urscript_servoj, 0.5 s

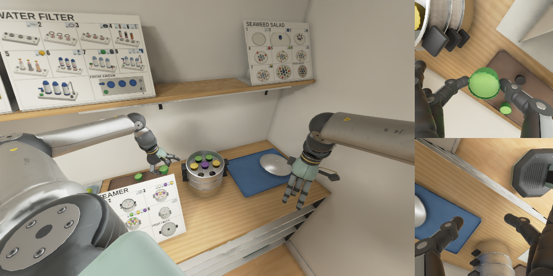R joints 114 2 -127 71 -63 34 -23, 618 -33 281, 0 0 -100, -100 -5 0, 62, tips 0 -41 145, 23 100 132, 0 39 146, -23 100 132. L joints 91 96 -97 110 -73 -4 98, 404 541 206, 19 -2 -98, -98 8 -19, 42, tips 0 31 145, 23 -87 140, 0 -29 146, -23 -88 140. Torso joints 890. Base. Head 36 35. Camera 127 55 773, 66 47 -58, 58 -81 0
servoj([1.9867, 0.0339, -2.2095, 1.2412, -1.0967, 0.5906, -0.4026]) # right
rq_move(130) # right
set_thumb([0.000, -0.041, 0.145]) # right
set_index([0.023, 0.100, 0.132]) # right
set_middle([0.000, 0.039, 0.146]) # right
set_ring([-0.023, 0.100, 0.132]) # right
servoj([1.5915, 1.6817, -1.6909, 1.9163, -1.2825, -0.0622, 1.7146]) # left
rq_move(169) # left
set_thumb([0.000, 0.031, 0.145]) # left
set_index([0.023, -0.087, 0.140]) # left
set_middle([0.000, -0.029, 0.146]) # left
set_ring([-0.023, -0.088, 0.140]) # left
set_torso([0.890])
set_base([0.000, 0.000, 0.0000])
set_head([0.6212, 0.6185])

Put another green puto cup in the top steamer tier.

servoj([1.9874, 0.0348, -2.2084, 1.2435, -1.0968, 0.5896, -0.4014]) # right
set_index([0.023, 0.102, 0.129]) # right
set_ring([-0.023, 0.102, 0.129]) # right
servoj([1.5996, 1.5209, -1.6363, 1.9455, -1.3343, -0.0724, 1.8575]) # left
rq_move(199) # left
set_thumb([0.000, 0.027, 0.144]) # left
set_middle([0.000, -0.023, 0.145]) # left
set_ring([-0.023, -0.093, 0.136]) # left
set_base([0.000, 0.000, -0.0001])
set_head([0.6191, 0.6190])
